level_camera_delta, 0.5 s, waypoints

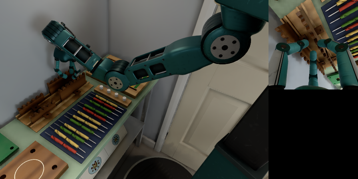R -240 533 653, 0 100 0, -1 0 -100, 25, tips 0 -21 152, 18 10 153, -18 10 152. Base. Camera 653, 7 67 74, 99 -10 0

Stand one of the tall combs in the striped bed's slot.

R501553499501500500500t500500500i500501500m500500500 B500500500
